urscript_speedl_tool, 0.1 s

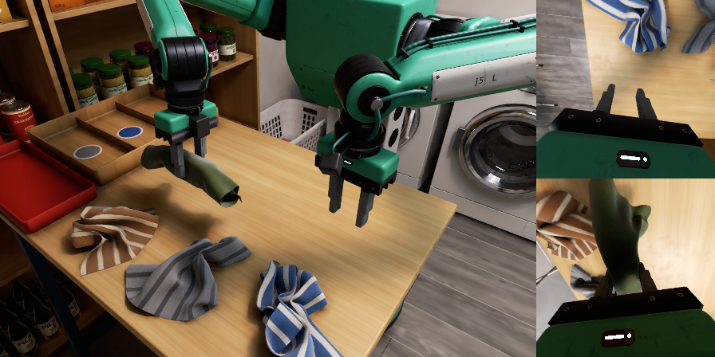R -157 431 649, -5 100 -6, 63 8 77, 42. L 124 410 485, 0 100 1, -73 -1 69, 40. Base. Camera 551, 0 58 81, 100 1 0

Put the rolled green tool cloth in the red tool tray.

speedl(in_tool([0.000, 0.000, 0.000, 0.00, 0.00, 0.00]), a=5) # right
rq_move(168) # right
speedl(in_tool([0.000, 0.000, 0.000, 0.00, 0.00, 0.00]), a=5) # left
rq_move(163) # left
set_base([0.032, 0.012, 0.00])
